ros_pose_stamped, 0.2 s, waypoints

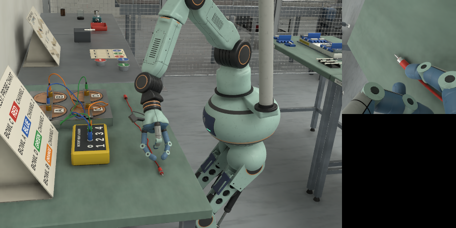R 372 438 49, -2 72 -69, 2 -69 -72, 26, tips 0 29 102, 15 9 146, -15 9 146. Base. Camera 641 1574 689, -24 -89 -39, -97 24 5
pose: {position: {x: 0.3716, y: 0.4384, z: 0.0487}, orientation: {x: -0.920, y: -0.011, z: 0.004, w: 0.392}}
gripper: {position: 0.0263}
thumb: {thumb_x: 0.0000, thumb_y: 0.0286, thumb_z: 0.1020}
index: {index_x: 0.0150, index_y: 0.0091, index_z: 0.1464}
middle: {middle_x: -0.0150, middle_y: 0.0087, middle_z: 0.1463}
base: {forward: 0.0000, left: 0.0000, turn_left: 0.000}

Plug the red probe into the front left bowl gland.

pose: {position: {x: 0.3721, y: 0.4436, z: 0.0334}, orientation: {x: -0.919, y: -0.011, z: 0.002, w: 0.393}}
gripper: {position: 0.0260}
thumb: {thumb_x: 0.0000, thumb_y: 0.0285, thumb_z: 0.1016}
index: {index_x: 0.0156, index_y: 0.0096, index_z: 0.1464}
middle: {middle_x: -0.0152, middle_y: 0.0088, middle_z: 0.1464}
base: {forward: -0.0001, left: 0.0002, turn_left: 0.000}
